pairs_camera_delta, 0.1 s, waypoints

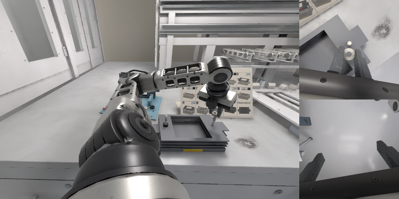R 243 490 -424, 0 88 47, -23 -45 86, 110. L 272 52 500, 32 66 68, 67 35 -66, 21. Base. Head 77 28. Camera 1258, 0 -88 -47

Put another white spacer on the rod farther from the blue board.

R: position x=-1 y=+0 z=+0 | L: position x=+2 y=-1 z=+2 rotation rx=+0.0 ry=-0.1 rz=+0.0 grip=-21 | base forward=+0 left=+0 turn_left=+0.0 | head pan=-0.1 tilt=+0.0
